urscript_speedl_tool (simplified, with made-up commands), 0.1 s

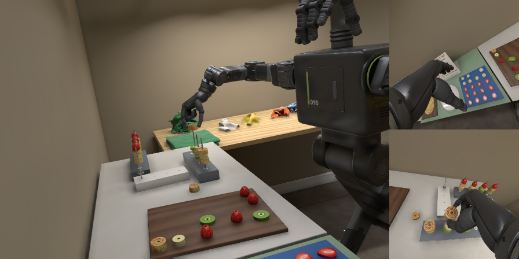R -44 274 1220, -5 93 -38, -99 0 14, 20, tips 15 22 124, 15 71 125, 6 44 66, -10 42 58, -21 41 53. L 233 -4 560, 0 100 0, 93 0 36, 96, tips 15 12 123, 21 -106 124, 4 -106 125, -13 -107 122, -28 -104 102. Base. Camera 480, -3 23 97, 99 13 0

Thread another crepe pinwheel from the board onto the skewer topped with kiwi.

right: speedl(in_tool([-0.191, 0.046, -0.051, -0.12, -0.02, 0.38]), a=5)
right: rq_move(242)
right: set_thumb([0.000, 0.000, 0.000])
right: set_index([0.000, 0.000, 0.000])
right: set_middle([0.000, 0.000, 0.000])
right: set_ring([0.000, 0.000, 0.000])
right: set_little([0.000, 0.000, 0.000])
left: speedl(in_tool([0.000, 0.000, 0.000, 0.00, 0.00, 0.00]), a=5)
left: rq_move(0)
left: set_thumb([0.000, 0.000, 0.000])
left: set_index([0.000, 0.000, 0.000])
left: set_middle([0.000, 0.000, 0.000])
left: set_ring([0.000, 0.000, 0.000])
left: set_little([0.000, 0.000, 0.000])
set_base([0.000, 0.000, 0.00])
